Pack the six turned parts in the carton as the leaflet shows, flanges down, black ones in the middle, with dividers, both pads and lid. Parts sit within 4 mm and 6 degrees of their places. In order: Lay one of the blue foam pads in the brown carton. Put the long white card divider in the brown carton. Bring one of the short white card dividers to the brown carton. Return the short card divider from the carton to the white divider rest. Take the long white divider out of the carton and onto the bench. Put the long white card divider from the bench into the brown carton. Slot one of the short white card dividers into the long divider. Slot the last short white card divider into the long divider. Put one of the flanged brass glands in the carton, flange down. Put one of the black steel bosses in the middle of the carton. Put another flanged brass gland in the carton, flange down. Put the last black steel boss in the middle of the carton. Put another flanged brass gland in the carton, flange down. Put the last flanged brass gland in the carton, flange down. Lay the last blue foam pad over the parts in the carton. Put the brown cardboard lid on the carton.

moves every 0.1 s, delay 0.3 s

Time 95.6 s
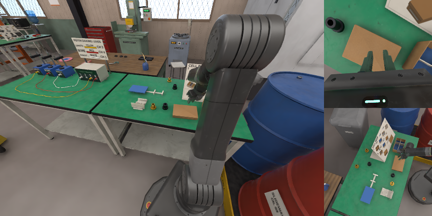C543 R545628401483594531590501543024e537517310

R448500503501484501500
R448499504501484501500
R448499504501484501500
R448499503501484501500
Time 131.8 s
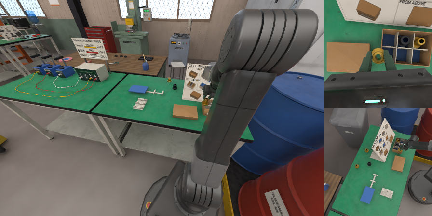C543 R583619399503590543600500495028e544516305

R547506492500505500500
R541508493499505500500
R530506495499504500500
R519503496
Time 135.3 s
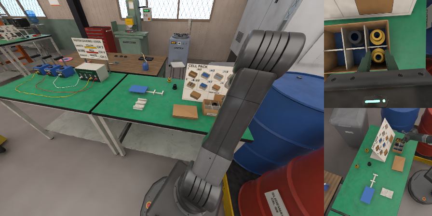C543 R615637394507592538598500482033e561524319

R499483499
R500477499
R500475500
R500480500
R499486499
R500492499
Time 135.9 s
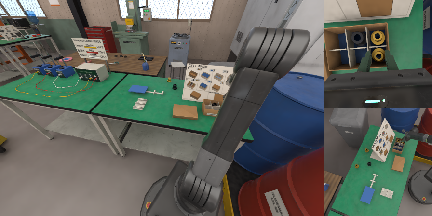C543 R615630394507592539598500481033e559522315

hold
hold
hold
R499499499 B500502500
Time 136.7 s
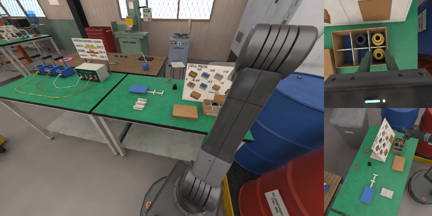C543 R614625394507592539598500482033e557521314

B490545500
B489551500
B488557500
B487561499
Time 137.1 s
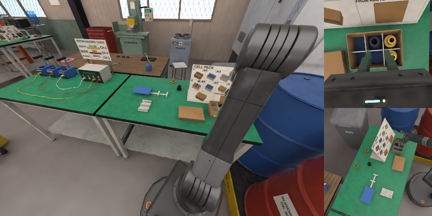C543 R614625394507592539598500482033e557521314

B487564499
B486566500
B486566500
B487564500
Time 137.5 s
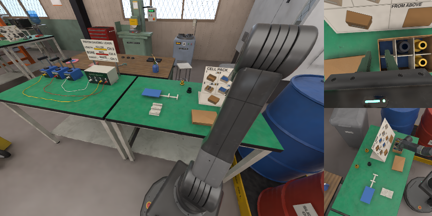C543 R615625394507592539598500482033e558521314

B487561500
B488557500
B489551500
B490545500
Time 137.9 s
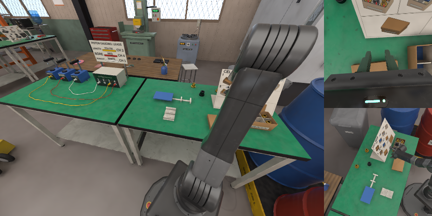C543 R615625394507592538598500482033e561521312

B492537500
B494528500
B496519500
B498510499
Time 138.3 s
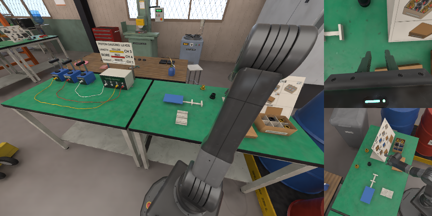C543 R615625394507592538598500482033e558521313

hold
hold
hold
hold
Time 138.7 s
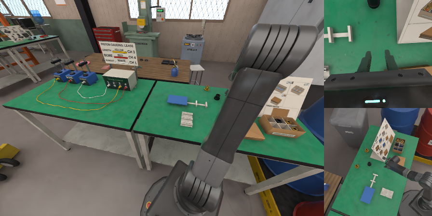C543 R615625394507592538598500482033e558521313

R498499500
R492499505
R486499513500500500527
R485499526500501499500
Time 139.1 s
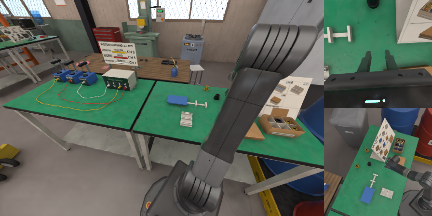C543 R615625394507592538598500482033e558521313

R489499537501502499500
R497500543503504498500
R505500546504506498500
R510500547505507498500
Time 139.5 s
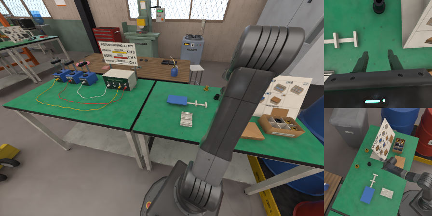C543 R609625405509592539598499480060e556523319

R513502546505508499500
R516507543505508499500
R519513540505509499500
R520518534504509499500
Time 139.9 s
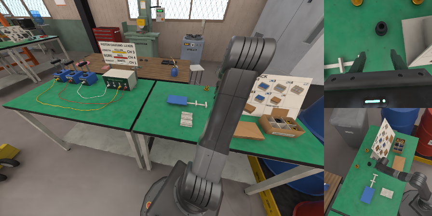C543 R613626426515589543595499470060e559531332

R519520526502508500500
R515516516502506500500
R511510509502505500500
R505504503
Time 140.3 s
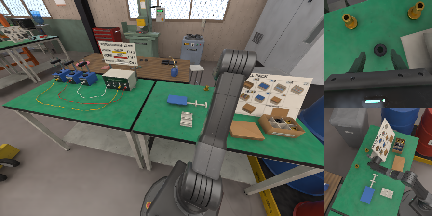C543 R622634443522587544590500456060e563543345

hold
hold
hold
R498505497
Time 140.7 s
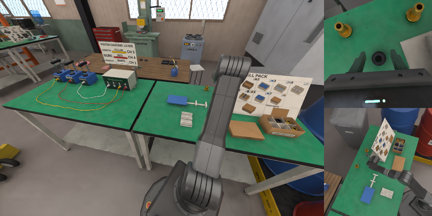C543 R624636444523587544589500454060e565546348

R496512496500500499500
R497514497
R499511498
R500506499
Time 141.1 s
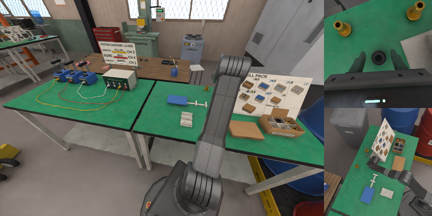C543 R623639444523586544589500454060e564546348

hold
hold
R500499498500500500460
R500499498500500500460
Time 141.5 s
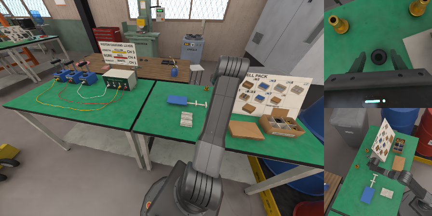C543 R623643444524586544589500454060e565547349

R500499499500500500460
R500499499500500500460
R499500499500500500465
hold
hold
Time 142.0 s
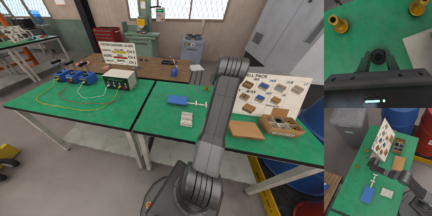C543 R623642443524586544589500454033e565547349

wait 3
R500489498
R499476496500499500500
R498462490501497500500
R495455481501495499500
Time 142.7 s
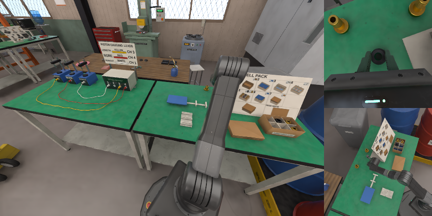C543 R623640443524587544589499454033e564547349

R493456471499493499500
R492462463498492500500
R492472456497492501500
R493481450496493501500
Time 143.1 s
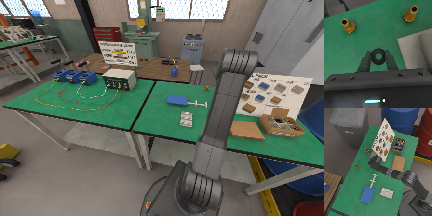C543 R621624436521586546592499460033e561536338

R497490447495495502500
R502495446494496502500
R511498447495497503500
R518499449496498503500
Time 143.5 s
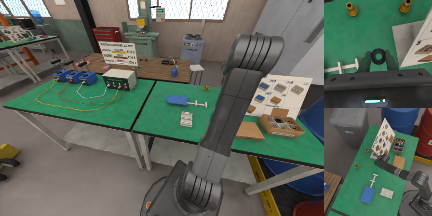C543 R618616412514590542596499471033e558525322

R525500453497499502500
R530500455498500502500
R533500457499501502500
R534499459500501502500
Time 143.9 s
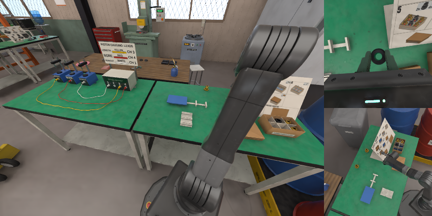C543 R627616391510592538596501473033e560521312

R535499461500501501500
R538500464501501501500
R541502468
R544503472502500500500
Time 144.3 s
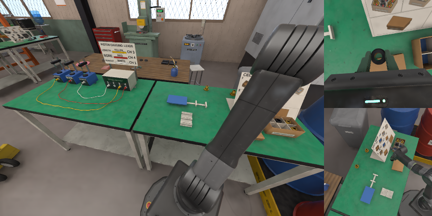C543 R641616375508592537596503472033e567521306

R546504477503499499500
R547505480504498498500
R548506485504497498500
R549506487504497497500
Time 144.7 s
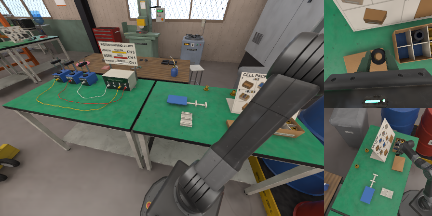C543 R660618363507591540596505473033e579525305

R547506489504496496500
R542505491504496496500
R531503493503497497500
R519501496502498498500
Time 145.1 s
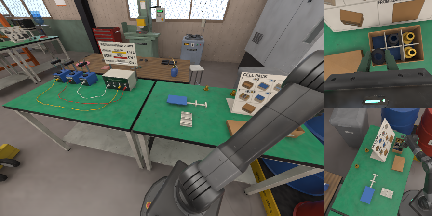C543 R682621358508588546598503479033e594535305

R508499498
R501498500501500499500
R498498500
hold
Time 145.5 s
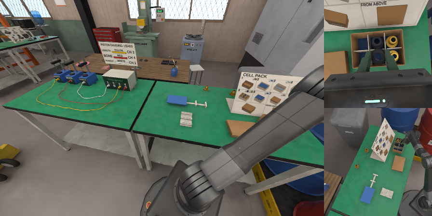C543 R692623356508587549598501482033e602540305

hold
hold
R498498500
hold
R498498500
R498498500
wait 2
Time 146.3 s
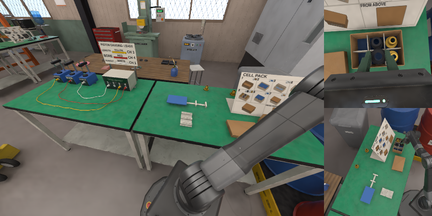C543 R692623356509586550598500482033e601540304

R495502498
R493507497
R495511497
R497514499
R498518499
R499520500
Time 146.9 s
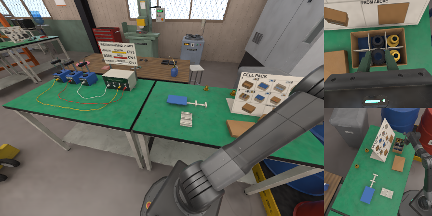C543 R690626355509586550598500482033e601540304

R499517499
R499511500
R498505499
hold
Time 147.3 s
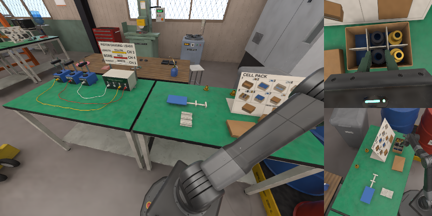C543 R690636355509586550598500482033e604542305

hold
hold
R499499500500500500514
R499499500500500500509
hold
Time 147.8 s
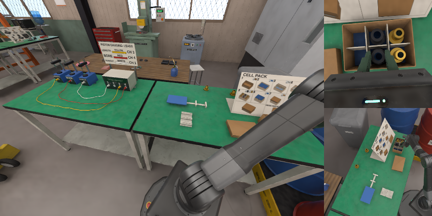C543 R690637355509586550598500482033e604543306

hold
hold
hold
hold
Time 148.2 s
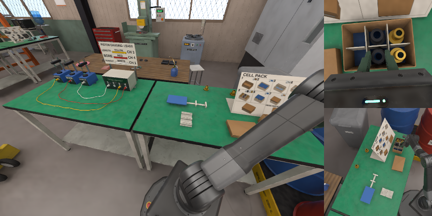C543 R690637355509586550598500482042e604543306

hold
R499488500
R497477500
R492471501499500500500
R484471503498500501500
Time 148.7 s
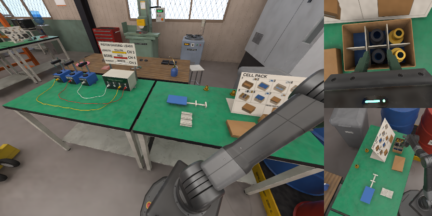C543 R690635355509586550598500482042e604542305

R467482506497501504500
R452494508495502506511
R446499509494501506500
R445500509494500506500
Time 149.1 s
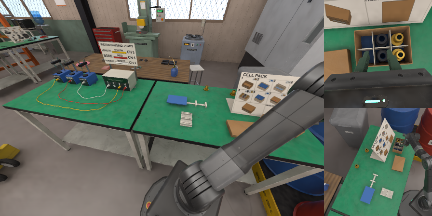C543 R683625356507588548598503481042e596536305

R446500510494500506500
R447500512495500505500
R448500515495499503500
R449500519495497503500
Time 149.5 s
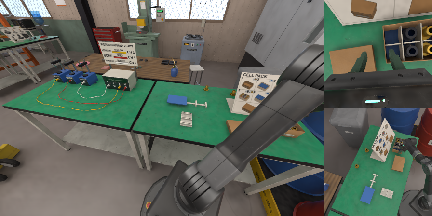C543 R659625361499592539597509479053e583528306

R451500524495496502500
R454500527496496501500
R457499531497496500500
R459499533497496500500
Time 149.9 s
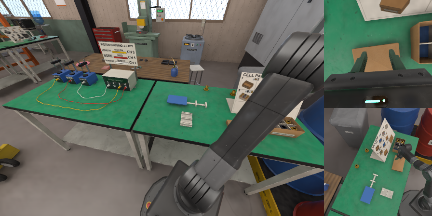C543 R637625369495595532598512482053e571523308

R461500536498496499500
R462500537498496498500
R464500538499496498500
R466499540500497498500
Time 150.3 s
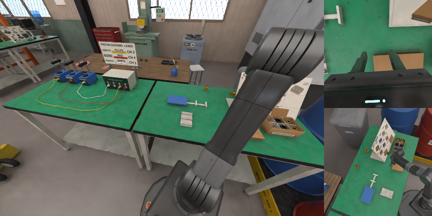C543 R619626384494596527599510487053e563523313

R470499543501498498500
R475499546502499498500
R483500548503500497500
R491499551504502497500
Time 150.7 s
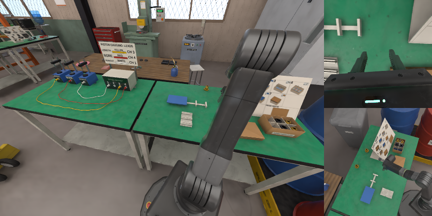C543 R605626402496597526599506491053e558525322

R498498553505503497500
R503499553506504497500
R508499553507505496500
R510499553507506496500
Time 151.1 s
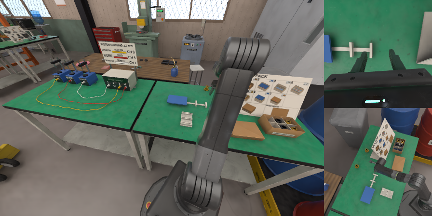C543 R600626425501595530599502489053e556532334

R512500552508507497500
R512502552509507498500
R512507552509507498500
R512512550508507497500
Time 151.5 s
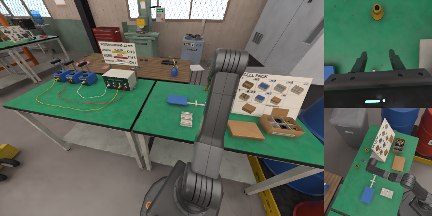C543 R604626449509592539598499480053e557543348

R512517545507507498500
R510520538507506499500
R508517527505504499500
R506510517504503499500
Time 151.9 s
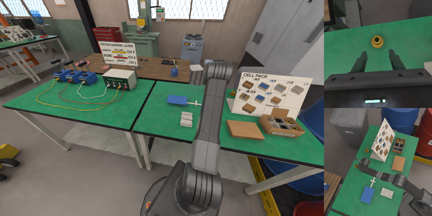C543 R609633473517586548595499469053e559561362

R503503507
hold
hold
R501499498
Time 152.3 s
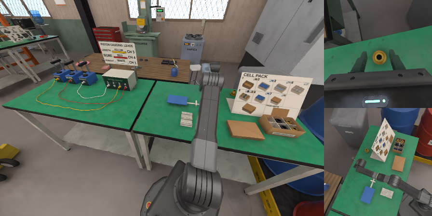C543 R610637480519584551594500465053e560571367

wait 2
R501499498
R502499498
R502499498
hold
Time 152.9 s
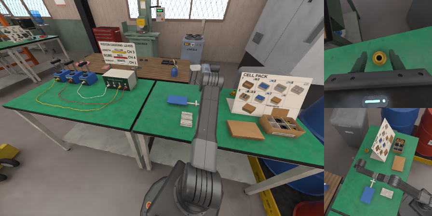C543 R610637480519584551594500465053e560571367

hold
R500505498
R500512498
R500514498
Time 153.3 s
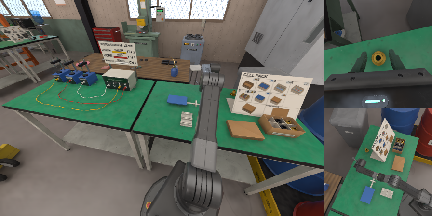C543 R611637480519584551594500465053e560571367

R500511499
R500506499
hold
hold
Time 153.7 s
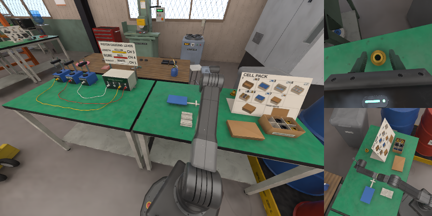C543 R611643480519584551594500465053e561572368

R500498498500500500460
R500498498500500500460
R500499499500500500460
hold
R500499499500500500460
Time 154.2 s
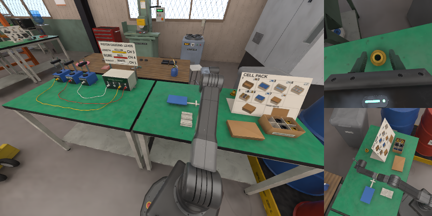C543 R611643479519584551594500465053e561572368

R500499498500500500473
hold
hold
hold
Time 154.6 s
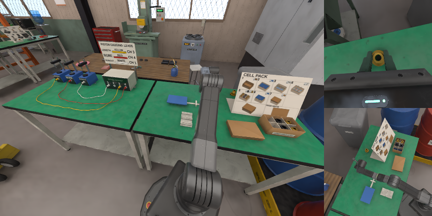C543 R611643480519584551594499465026e561573368

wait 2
R500488497
R499476495500499500500
R497463487500497500500
R495458477500495500500
R494459467499493500500
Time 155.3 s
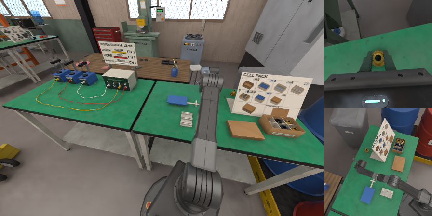C543 R611639479519584551594500466026e560570367

R492465460497493500500
R491474454495493500500
R490482450495493501500
R490489448494493502500
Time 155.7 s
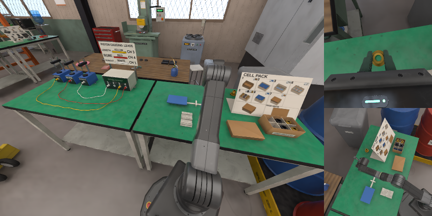C543 R608623466514585551597499475026e559552355

R489493446494493502500
R489497446494494503500
R491498445494494503500
R493499445495494503500
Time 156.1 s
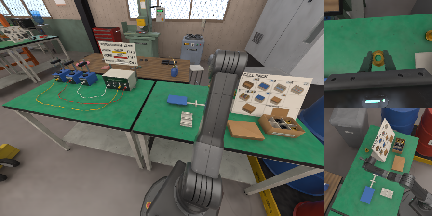C543 R604618447508589546599499484026e556536340

R496499446496495503500
R502499446496497502500
R508499447497498502500
R515499449498500502500
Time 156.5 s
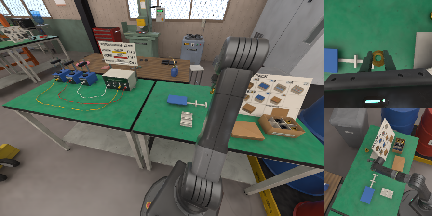C543 R600617423501592540600502493026e555526325

R521499451499501502500
R526499454500502502500
R531499456501503501500
R533500458501504501500
